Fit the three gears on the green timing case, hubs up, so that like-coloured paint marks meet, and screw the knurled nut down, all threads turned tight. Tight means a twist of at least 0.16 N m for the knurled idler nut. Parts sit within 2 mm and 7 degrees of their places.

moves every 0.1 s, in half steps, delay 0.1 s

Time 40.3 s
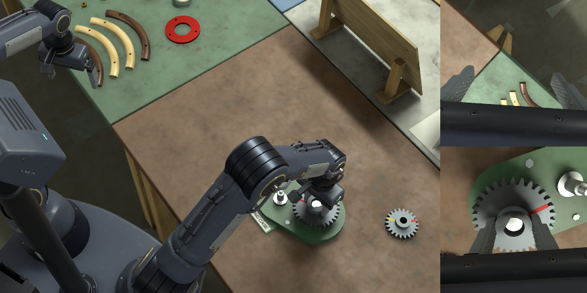C558 R539874440499600500431499573047e499758403 L388830507500600499404500528108e347743446

R497502497
R497502497
R497500497
R497498497
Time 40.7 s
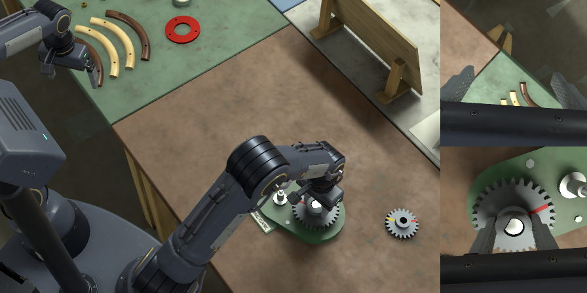C558 R539876440499600500431500573047e500759403 L388830507500600499404500528108e347743446

R497496497
R497496497
R497498497
R497498497
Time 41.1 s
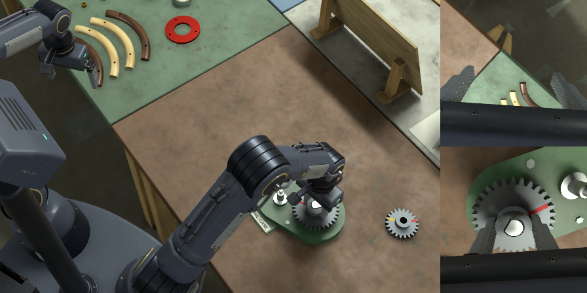C558 R539876440499600500432500573047e500760404 L388830507500600499404500528108e347743446

R497498497
R497496497
R497498497
R496500495
R496502495
R496504495
R496506495
R497508497
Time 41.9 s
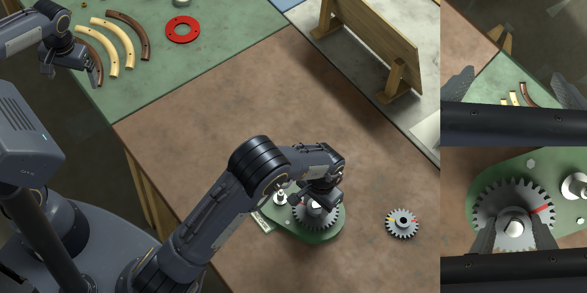C558 R539877440499600500431500573047e501760404 L387830507500600499404500528108e347742447

R499492498500500500500
hold
hold
R497492497
hold
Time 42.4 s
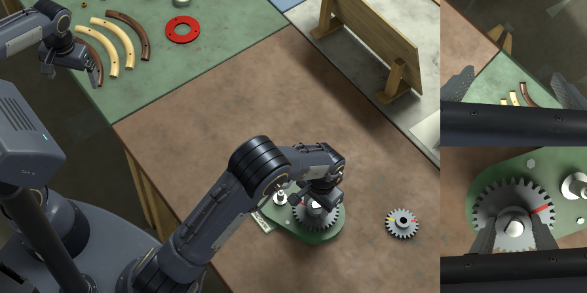C558 R539877440499600500431499573047e501760404 L388830507500600499404500528108e347743447

hold
R497498497500500500519
hold
hold
hold
